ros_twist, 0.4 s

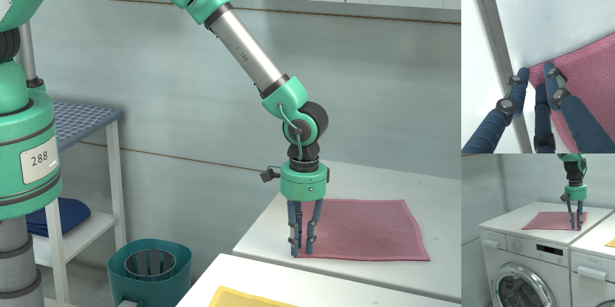R 873 -13 871, 0 0 -100, -57 82 0, 24. Camera 1248 -1298 1653, -36 85 -38, 92 39 -1

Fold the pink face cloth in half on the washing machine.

twist: {linear: {x: -0.001, y: 0.001, z: -0.024}, angular: {x: 0.00, y: 0.00, z: 0.00}}
gripper: {position: 0.024}
